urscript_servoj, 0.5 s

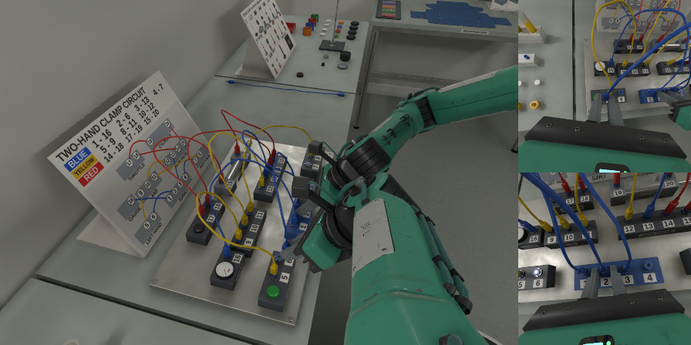R joints 44 31 -68 117 19 -87 66, 559 -80 68, 59 6 -81, 10 -99 0, 22. L joints 107 41 -122 131 46 -63 94, 533 141 183, 58 -12 -81, -19 -98 0, 12. Torso joints 664. Base. Camera 457 520 684, 26 -72 -65, -94 -33 -1
servoj([0.7596, 0.5399, -1.1844, 2.0417, 0.3352, -1.5196, 1.1466]) # right
rq_move(204) # right
servoj([1.8682, 0.7198, -2.1360, 2.2878, 0.7948, -1.0919, 1.6410]) # left
rq_move(227) # left
set_torso([0.664])
set_base([0.000, 0.000, 0.0000])

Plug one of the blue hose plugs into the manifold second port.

servoj([0.8019, 0.5963, -1.1581, 2.1904, 0.4189, -1.6014, 1.1354]) # right
servoj([1.8029, 0.5630, -2.0963, 2.2135, 0.7961, -1.1725, 1.7752]) # left
rq_move(255) # left
set_torso([0.665])
set_base([0.000, 0.000, 0.0002])
